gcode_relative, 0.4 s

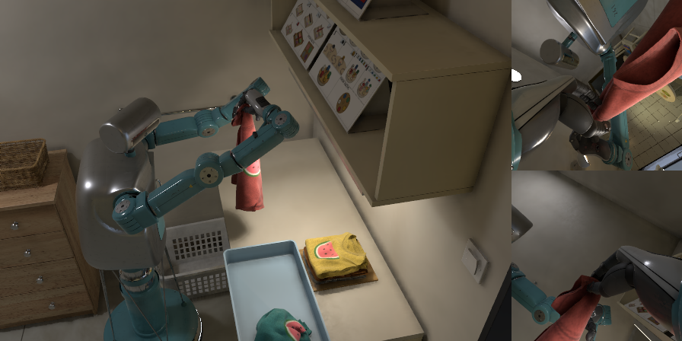R 496 -42 604, -32 76 -57, -22 52 82, 0, tips 15 38 125, 20 52 126, 5 51 125. L 527 11 513, 14 -99 0, 99 14 0, 38, tips 15 -21 124, 21 -73 126, 4 -73 126. Base. Camera 289 -1435 1378, 14 79 -60, 98 -19 -3

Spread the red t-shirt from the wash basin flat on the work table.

T2 G91 G1 X1.2 Y-16.3 Z-0.7 A0.0 B0.0 C0.0 S37.7
